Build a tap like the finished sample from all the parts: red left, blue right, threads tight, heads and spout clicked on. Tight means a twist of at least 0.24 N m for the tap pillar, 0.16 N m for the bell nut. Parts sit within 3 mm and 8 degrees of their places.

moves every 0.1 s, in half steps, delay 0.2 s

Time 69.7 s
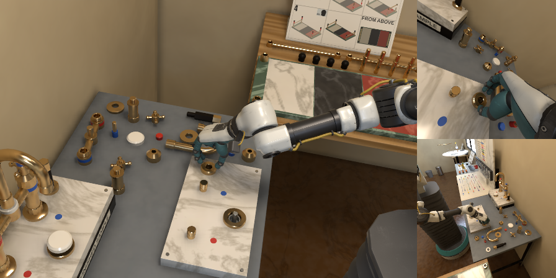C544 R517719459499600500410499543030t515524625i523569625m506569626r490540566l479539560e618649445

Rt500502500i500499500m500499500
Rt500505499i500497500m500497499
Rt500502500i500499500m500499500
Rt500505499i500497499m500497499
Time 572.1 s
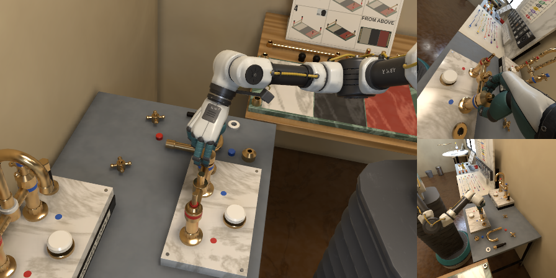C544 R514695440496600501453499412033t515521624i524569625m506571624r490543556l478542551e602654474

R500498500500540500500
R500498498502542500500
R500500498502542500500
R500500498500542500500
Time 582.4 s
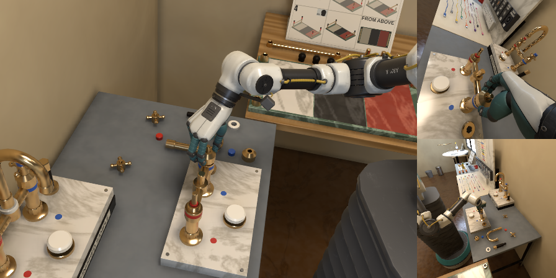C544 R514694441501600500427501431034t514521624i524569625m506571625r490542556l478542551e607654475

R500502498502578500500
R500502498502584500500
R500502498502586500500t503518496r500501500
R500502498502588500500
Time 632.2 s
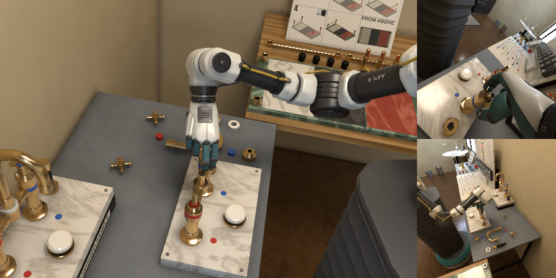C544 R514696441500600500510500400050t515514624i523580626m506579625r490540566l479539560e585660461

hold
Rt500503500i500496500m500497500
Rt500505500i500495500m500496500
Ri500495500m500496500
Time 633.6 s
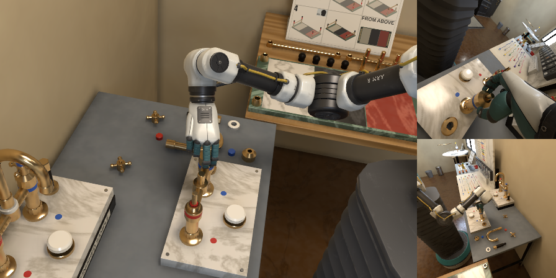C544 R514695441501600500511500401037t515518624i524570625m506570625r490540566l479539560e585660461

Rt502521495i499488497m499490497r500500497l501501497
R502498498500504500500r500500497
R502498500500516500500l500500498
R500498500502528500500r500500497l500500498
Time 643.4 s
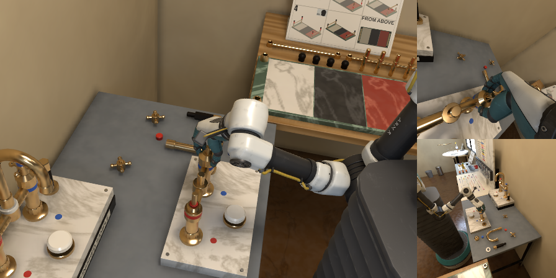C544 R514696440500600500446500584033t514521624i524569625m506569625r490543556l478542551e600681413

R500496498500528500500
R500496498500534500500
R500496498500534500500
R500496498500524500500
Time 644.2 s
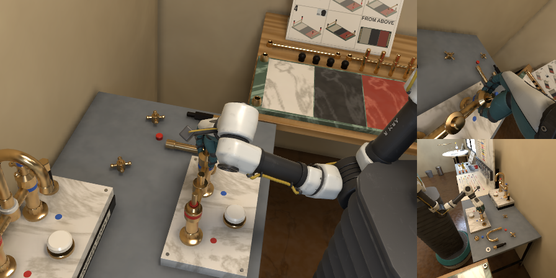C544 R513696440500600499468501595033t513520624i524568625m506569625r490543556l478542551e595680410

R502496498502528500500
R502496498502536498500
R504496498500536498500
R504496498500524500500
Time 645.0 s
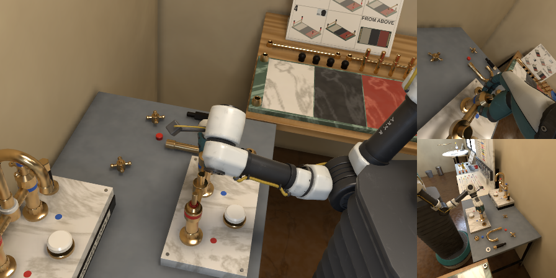C544 R513696440500600500491500600032t515521624i524567625m507570625r490543556l478542551e589678408

Rt503515497i498492498m500493498
Rt500499500i500499500m500499500
Rt500498500i500502500m500502500
Rt500496500i500504500m500504500
Rt500492500i500510500m500509500r500499502l500499501
R502498498i499511500r500498506l500500503
Rt500497500r500499505l500499503
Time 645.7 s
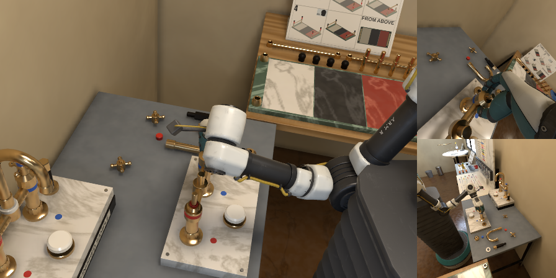C544 R513696441500600500492500600039t515518624i524571625m507573625r490543556l478542551e589678408

Ri500503500m499501500r500499503l501498506
R500496498500494500500t500502500i500499500r500500502
R502496498500482500500r500500502l500500503
R502496498500468500500i500499500r500500502l500500502
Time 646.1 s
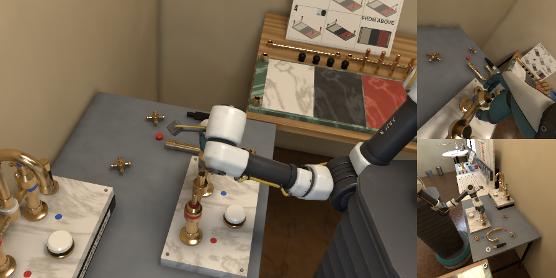C544 R513696440500600500492500600052t515513624i524580625m506580626r490541561l478540556e589678408

R504496500500458500500r500500502
R502496500500440500500r500500502
R502498500500418500500r500500502
R502498498500402500500r500500502l500500501
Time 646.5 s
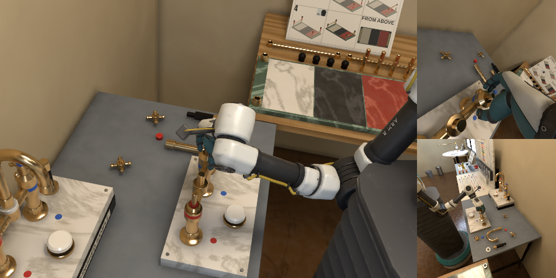C544 R514695441501600500469501595050t515514624i524579625m506580626r490541564l478539559e593680410

R502496498500394502500
R500496498498394502500
R500496496498394500500
R500496496498394500500
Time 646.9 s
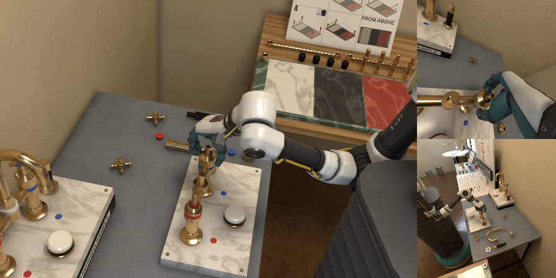C544 R514696441501600501417500555050t515514624i524579625m506580626r490541566l478539560e605681422

R502498496498394500500
R502498496498406500500
R500496496498426500500
R498496496498452500500
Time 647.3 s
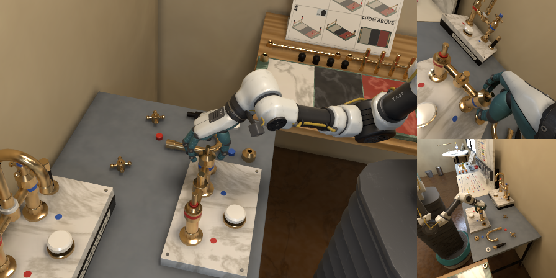C544 R514696441501600501401501486050t515514624i524579625m506580626r490541566l478539560e613671454

R498496498498478500500
R498498498498494500500
hold
R500498498
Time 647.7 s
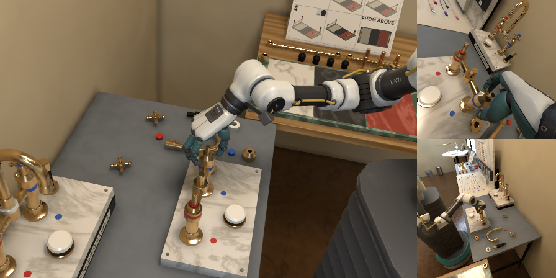C544 R514695441501600501409501458050t515514624i524579625m506580626r490541566l478539560e612661469

Rt500505500i500495500m500494500
hold
Rt500505500i500495500m500494500
Rt500504500i500495500m500494500
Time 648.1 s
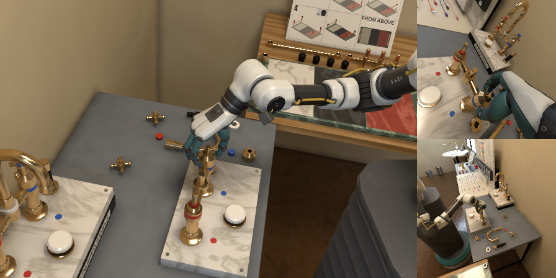C544 R514695441501600500409501458046t515516624i524577625m506577626r490541566l478539560e612660469

Rt500504500i500495500m500494500
Rt500504500i499500500m501499499
Rt500505499i499498499m500496498
Rt501518496i499491498m500490496r500500498l501500498
Rt503529491i499484497m499484495r500500497
Rt503532489i498482496m500482494l501500497
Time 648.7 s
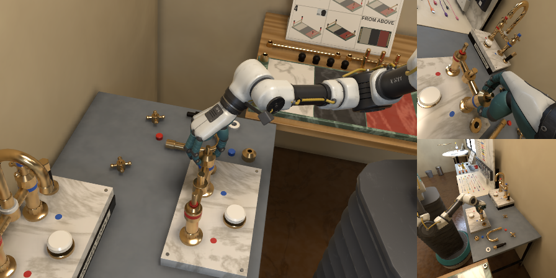C544 R514695441501600500409501459037t515521624i523573625m506572625r490541566l478539560e612660469

Rt503533489m500482494r500500497
Ri498483495r500500497l500500498
R500498498500506500500m499482493l500500498
R500498498500520500500r500500497l500500498
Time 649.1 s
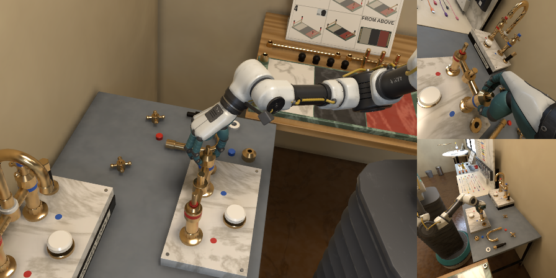C544 R514695441501600500409501459033t515523624i524571625m506571625r490541563l479539557e612660469

R502498498500524500500
Rm500483494r500501497l500501498
hold
hold
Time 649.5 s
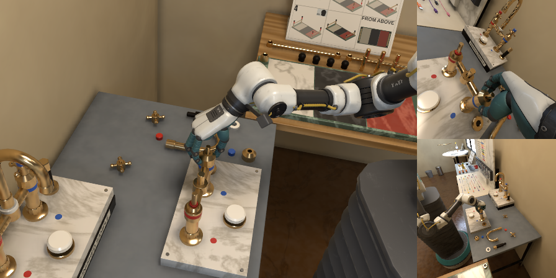C544 R514696441500600500405500469032t513523624i525571625m505570625r490541559l479540554e613662467

R500498498500514500500t507533488r499501498l500501498
R500498498500526500500
R500498496500522500500
hold
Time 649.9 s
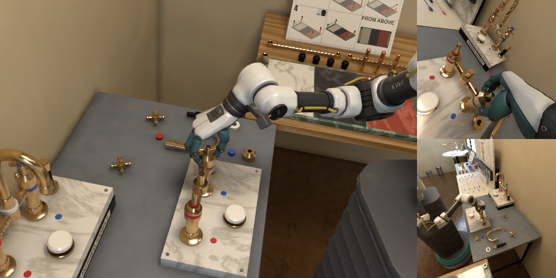C544 R514696441500600500403500474032t512523624i526570625m506570625r490542557l478541552e613664465

Rt511532488i496483495r500501499
hold
Rt512532488
hold
hold
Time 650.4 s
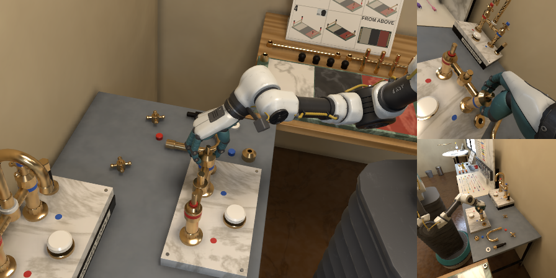C544 R514696441500600500402500481032t510523624i526570625m506570625r490543556l478541551e614666462

R500496496500508500500t512533489
R500496496500514500500
R500496494500512500500
hold
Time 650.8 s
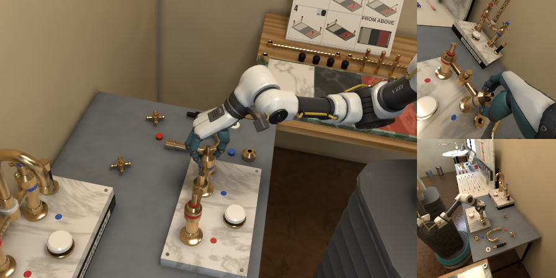C544 R514696441500600500402500482032t512523624i525571625m506569625r490543556l478541551e614667461

hold
R500496494500510500500t513533488i496482495m500485494
R500496494500516500500
R500496492500514500500
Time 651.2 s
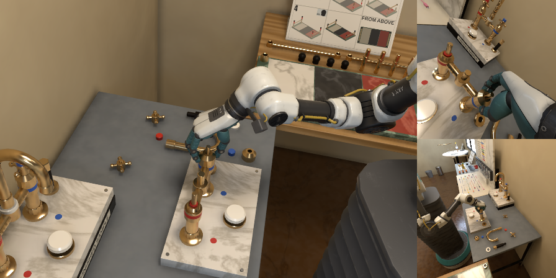C544 R514696441500600500401500487031t512523624i525571625m506569625r490543556l478541551e614668459

hold
hold
Rt514533488
hold
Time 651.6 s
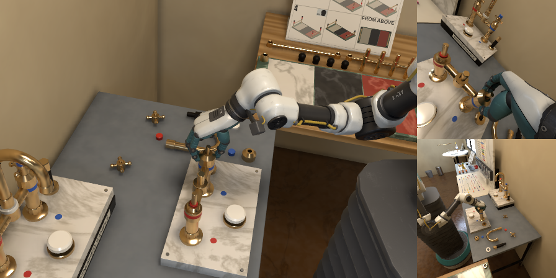C544 R514696441500600500400500494031t512523624i523571625m506569625r490543556l478541551e613670456

hold
R500498492500510500500
R500498492500516500500t515533487m499485494
hold
hold
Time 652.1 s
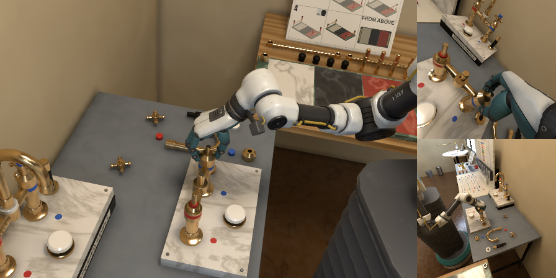C544 R514696441500600500400501494031t512523624i523571625m506568625r490543556l478541551e613671455

R500498494498504500500
hold
hold
hold
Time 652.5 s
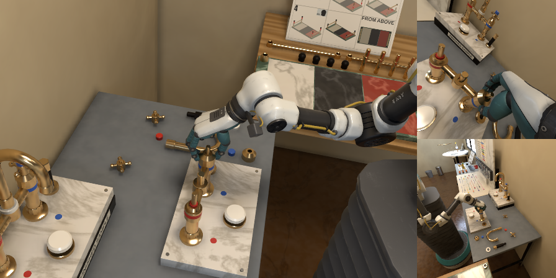C544 R514696441500600500400500500031t514523624i523571625m506568625r490543556l478541551e613672452

R500498492500510500500
R500496492500516500500
hold
hold
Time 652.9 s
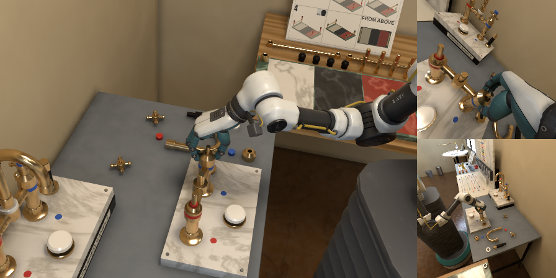C544 R514696441500600500400500501031t514523624i523571625m506568625r490543556l478541551e613673452

R500496494498504500500
hold
hold
Rt511526492i498486496m500489496
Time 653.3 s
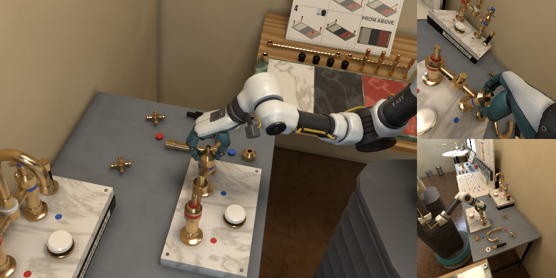C544 R514696441500600500400500507032t514523624i523571625m506569625r490543556l478541551e613674450

Rt504509498i499495499m500496499
Rt500499500i500501500m500501500
Rt500497500i500503500m500503500
R500498494t501495500i500505500m500505500
Rt502490500i500510500m500510500r500499504l500499502
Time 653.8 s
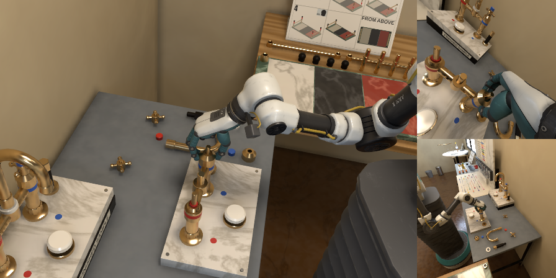C544 R514695441500600500400500508035t513521624i523573625m506570626r490543556l478541551e613674450

Rt502492500i500506500r500499503l501498505
Rt501496500i500502500m501505500r500498507l500499504
Rr500499504
R500496498t500501500l500500502
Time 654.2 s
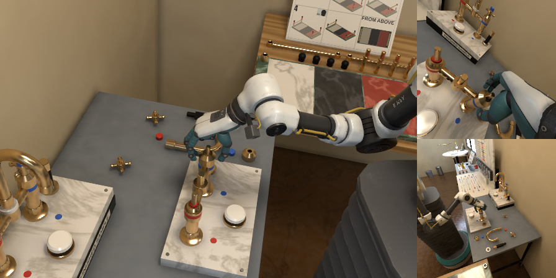C544 R514696440500600499400500508053t515513624i523581625m506580626r490542559l478540554e613674449

R500494498m500499500r500500502
Rr500500502
Rr500500502l500500502
Rr500500502
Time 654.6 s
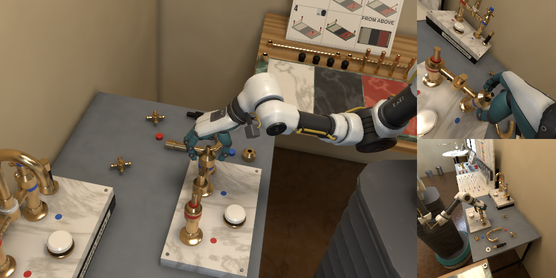C544 R514695441500600500400500508051t515514624i523579625m506580626r490541563l478540557e613674449

Rr500500502
Rl501500501
R500492498l501499501
R500482496
R500464498502502500500
R500440500502506500500
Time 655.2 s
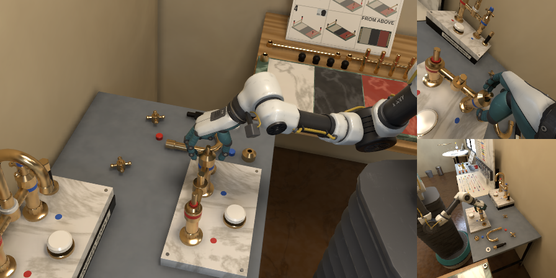C544 R514695441500600500400500508051t515514624i523579625m506579626r490541566l479539559e613674450

R494436512500514500500
R482450530500524498500
R472470548500532498500
R466484558500536500500
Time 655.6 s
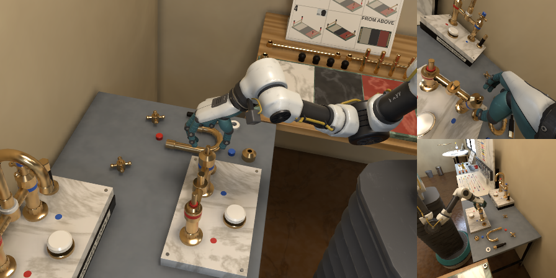C544 R514684442500600500401500515051t515514624i523579625m506579626r490541566l479539559e609672453

R472496560500536500500
R482506558500536500500
R494516556502536500500
R502526554502536500500
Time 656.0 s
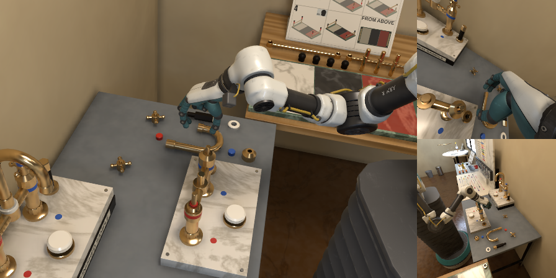C544 R508682454501600499407501538051t515514624i523579625m506579626r490541566l479539559e603668457

R506532554502536500500
R504534554502536500500
R504536552502538500500
R504534550502538500500
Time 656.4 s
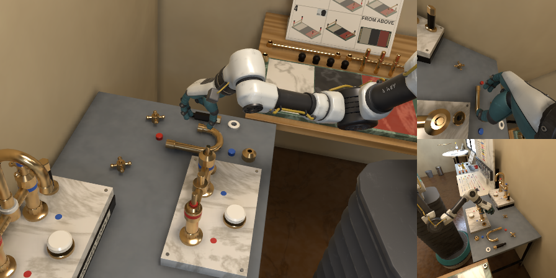C544 R508688465501600499420501560051t515514624i523579625m506579626r490541566l479539559e603667460

R506532550500536500500
R508530552500536500500
R518532556502536500500
R532538562502536500500
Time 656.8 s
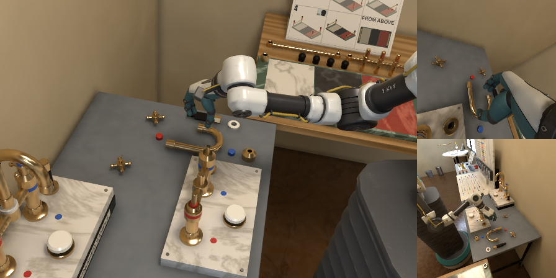C544 R509695476501600499437501578051t515514624i523579625m506579626r490541566l479539560e603667459

R544544566502534500500
R552548570500534500500
R552546570500532500500
R554542570502532500500
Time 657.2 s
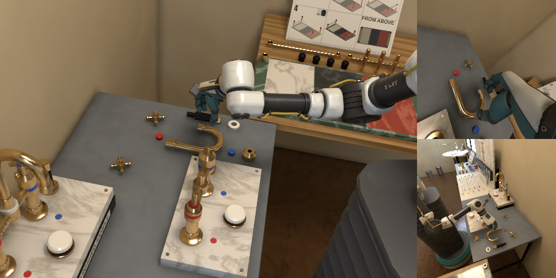C544 R515704489501600499458501591051t515514624i523579625m506579626r490541566l479539560e606664463

R556540568502530500500
R558542564500528500500
R556544558500524500500
R552544548500520500500
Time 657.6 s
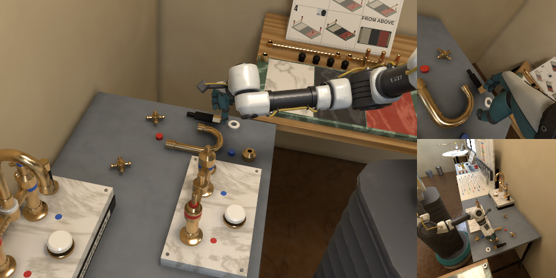C544 R526713503500600499478501598051t515514624i523579625m506579626r490541566l479539560e612659470

R542534534502512500500
R532522522502508500500
R520510510
R508502502500502500500
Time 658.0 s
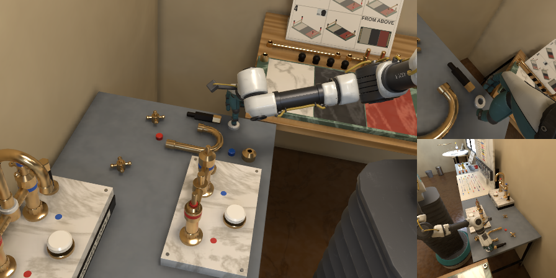C544 R535722512500600499490501600051t515514624i523579625m506579626r490541566l479539560e617656473

hold
hold
R500498498
hold
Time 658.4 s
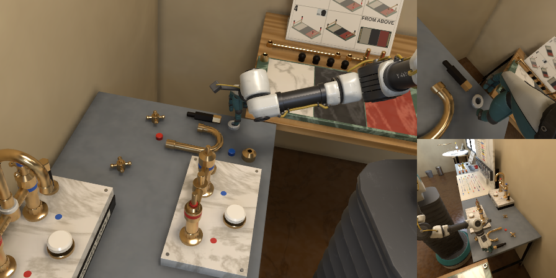C544 R537723513500600499492501600051t515514624i523579625m506579626r490541566l479539560e618655474

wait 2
R500502498t500503500i500499500m500498499
R500508500t501508500i500496500m500496499r500500498l500501499
R500516500502500500500t500503500i500498500m500498500r500499500l500501500
R500520498t500500501m500500501
R500524498i500501500r500500501l500500501
